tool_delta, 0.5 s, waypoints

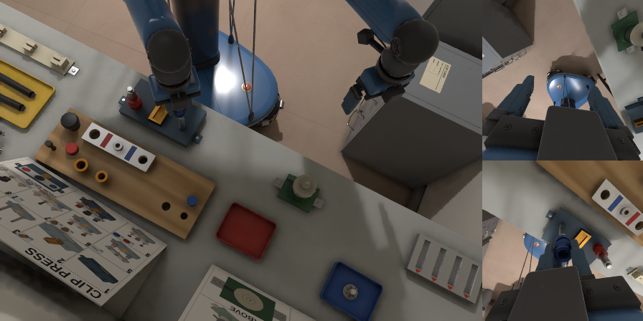R -85 851 400, 0 100 0, -96 0 -30, 29. L 338 808 408, 0 100 0, -93 0 -36, 94. Base. Camera 1011, 6 95 31, 100 -7 0

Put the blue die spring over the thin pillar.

R500499542500500499492 L500500500 B500500500
